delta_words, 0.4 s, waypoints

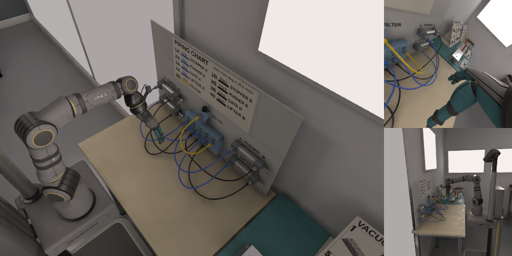R -144 787 661, 1 99 13, 65 9 -75, 81, tips 13 -11 103, 18 89 104, 3 90 105. Base. Camera 1058, 0 75 66, 100 -1 0

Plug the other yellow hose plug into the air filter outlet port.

done
